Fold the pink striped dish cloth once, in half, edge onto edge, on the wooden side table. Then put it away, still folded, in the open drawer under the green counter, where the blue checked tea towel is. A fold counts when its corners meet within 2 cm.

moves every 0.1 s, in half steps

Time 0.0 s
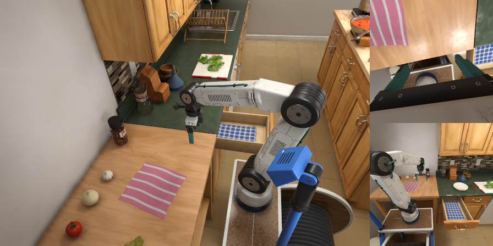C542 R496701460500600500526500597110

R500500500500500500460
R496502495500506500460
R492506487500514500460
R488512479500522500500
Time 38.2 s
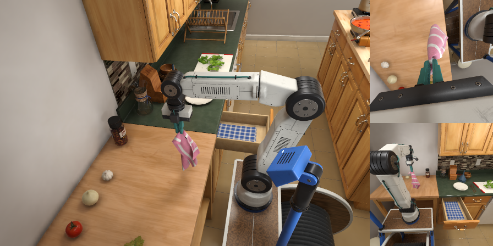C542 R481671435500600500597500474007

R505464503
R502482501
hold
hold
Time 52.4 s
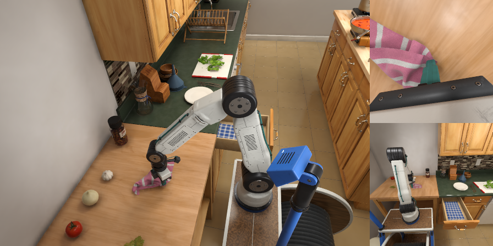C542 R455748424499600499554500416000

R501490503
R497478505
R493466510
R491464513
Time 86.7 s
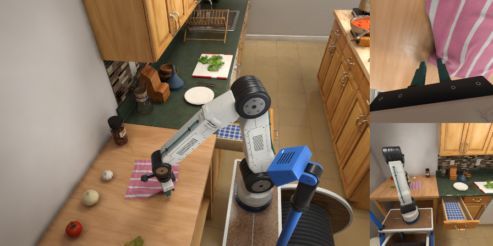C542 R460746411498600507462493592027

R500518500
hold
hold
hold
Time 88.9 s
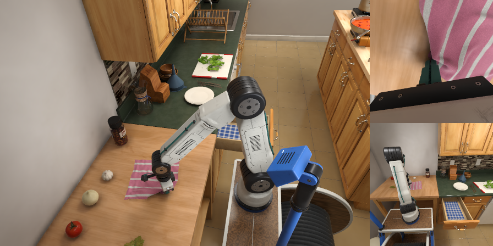C542 R459749413497600505463494593002

R501502503
hold
R500500500
R500496500
R501488498497496498500
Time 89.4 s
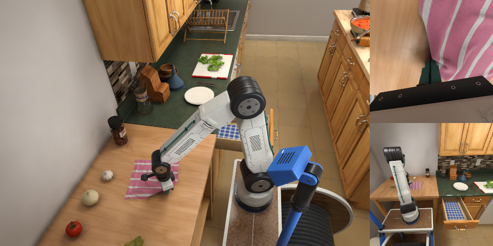C542 R459748414497600505463494593002

R505476496495492497500
R507466493494486498500
R508462491492482497500
R505474493495488497500
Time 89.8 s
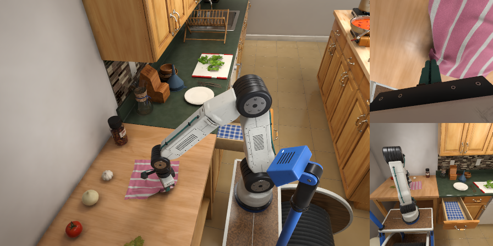C542 R460742412499600501454499589002

hold
R501500498500498500500
hold
hold
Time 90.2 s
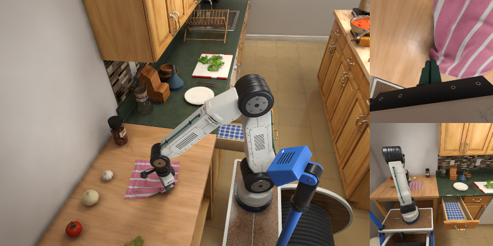C542 R461740412500600500451500587002

R506486502500494500500
R512470504500486500500
R515460506500482500500
R515458506500482500500
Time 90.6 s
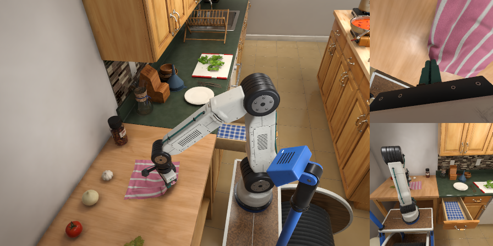C542 R463735413499600500444500583002

R515456506500482500500
R515458506501482498500
R514464505501484498500
R511472505500488500500
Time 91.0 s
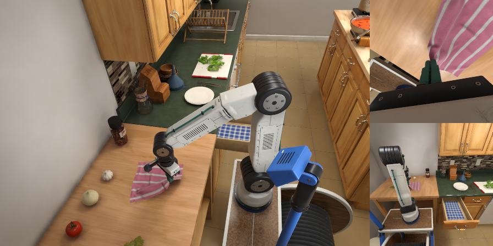C542 R466726414500600500434500575002

R505486503
R502494501500498500500
hold
R500500500
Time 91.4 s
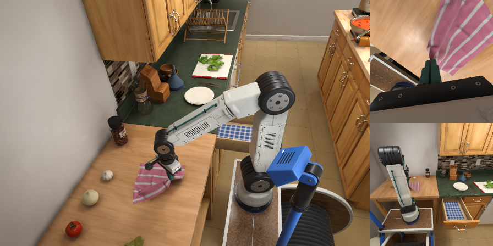C542 R467724414500600500432500573002

hold
hold
R509514487
R517530475
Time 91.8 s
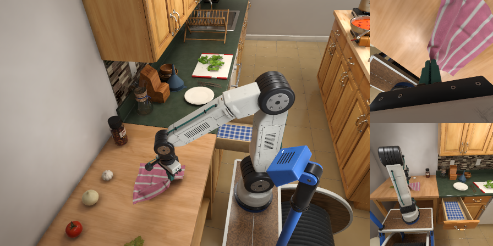C542 R468725413500600500432500573002

R520540468
R521544466
R520542470
R517540475498500499500
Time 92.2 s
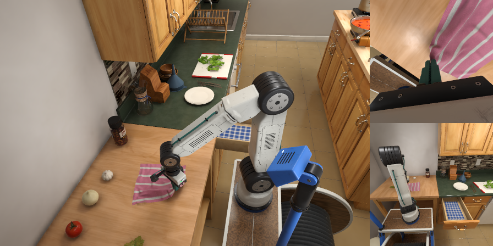C542 R472734406500600501432499573002

R516542477
R515542479
R512536482
R509530487
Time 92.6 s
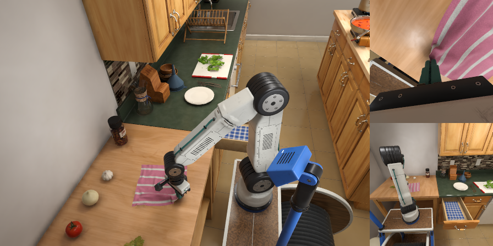C542 R475744402500600500432500573002

R506518492
hold
hold
hold
hold
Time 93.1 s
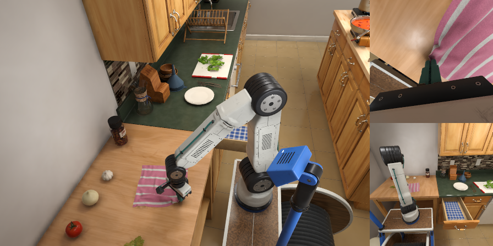C542 R476746401500600500432500573002

R492496502500504500500
R484494501500508500500
R479488502500514500500
R474482506500520500500
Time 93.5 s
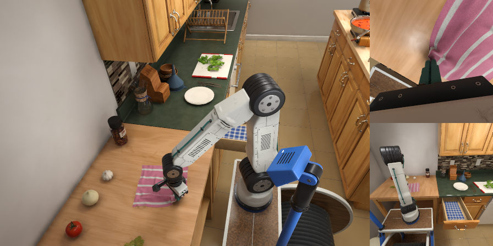C542 R472744401500600500438500579002

R468480512500524500500
R464480517500526500500
R465480522500530500500
R466480528502534501500
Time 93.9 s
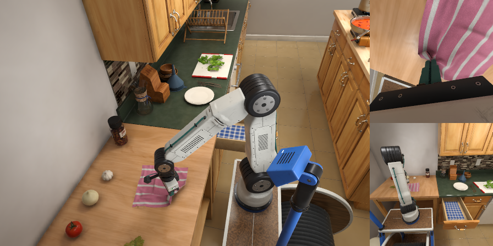C542 R464739405500600500457500590002

R468482536502536501500
R474486541500536500500
R479490544500536500500
R487492544500534500500
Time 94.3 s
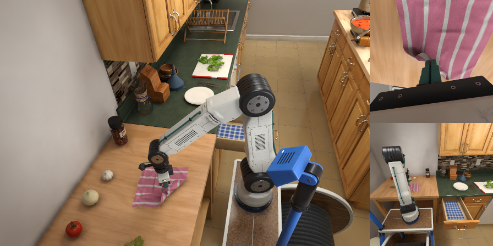C542 R459736415500600500483500599002

R495494543500532500500
R499496536502526501500
R500498522503514499500
hold
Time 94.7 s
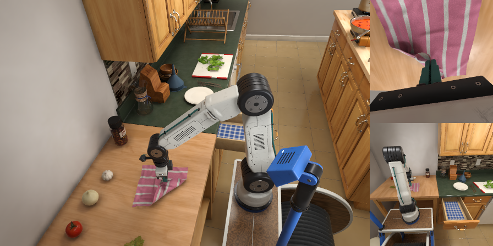C542 R458736421500600500499500600002

R500500500500502500500
hold
hold
R501504513500510500500
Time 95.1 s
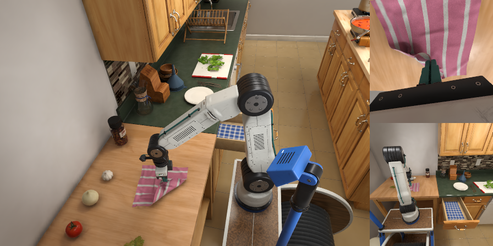C542 R458736421500600500500500600002

R503506527498520499500
R511506537497526501500
R518504541500530500500
R527506543502532501500
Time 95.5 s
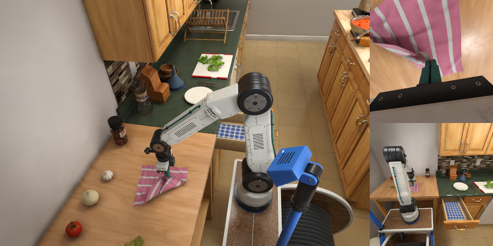C542 R461737430500600499521501598002

R532508542502534501500
R536510539500536500500
R539514534501534498500
R540512527501530498500
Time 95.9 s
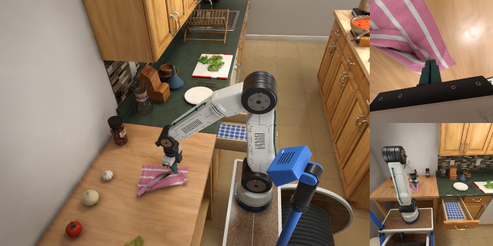C542 R470740438500600500546500589002

R537512521500528500500
R534512514500524500500
R528510509501518498500
R515506506501510498500
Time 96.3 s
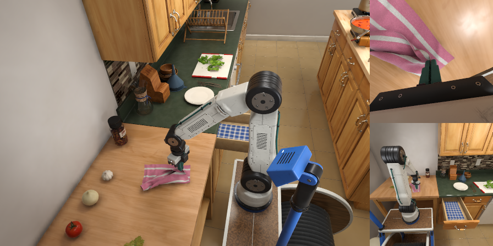C542 R476742441500600500560500580002

hold
hold
hold
R487494491500490500500
R475488483499482502500
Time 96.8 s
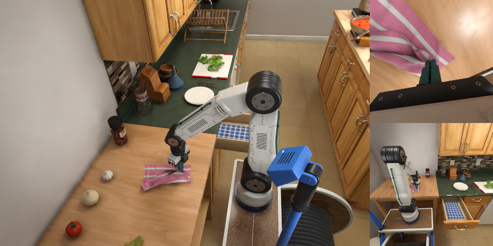C542 R475742440500600500558500582002

R469488478499478502500
R470490477500478500500
R474494475500478500500
R480496476500482500500
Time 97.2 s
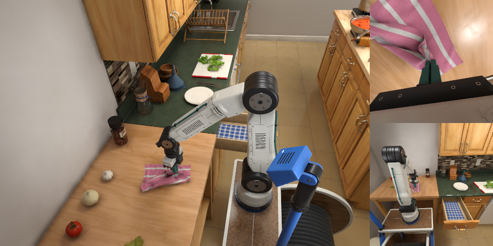C542 R469740435500600500543500590002

R487498486500490500500
hold
hold
hold
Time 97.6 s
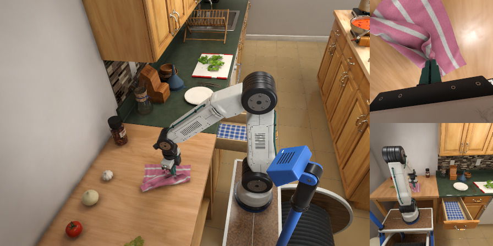C542 R467739433500600500539500592002

R509486508500504500500
R517472517500510500500
R521464522500514500500
R520464524500514500500
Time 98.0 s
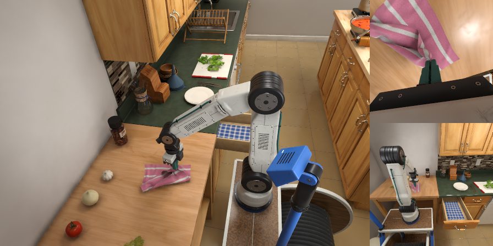C542 R471733437500600500546500589002

R520466521500514500500
R517468517500514500500
R517468514500512500500
R517466514500512500500
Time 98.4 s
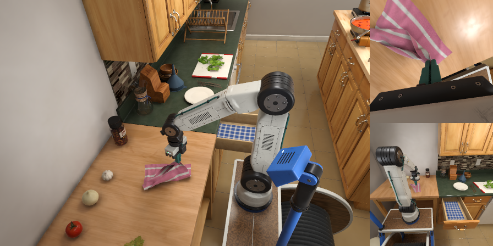C542 R475726441499600499555501584002

R514470515501512498500
R514474512501510498500
R507486507
hold
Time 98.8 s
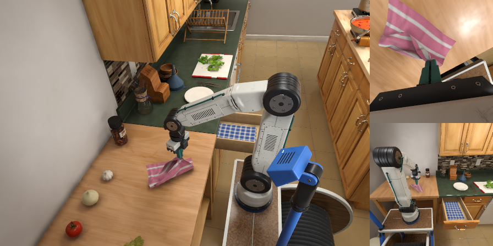C542 R477721443500600500560500580002

R500500500
hold
hold
R499502487500490500500
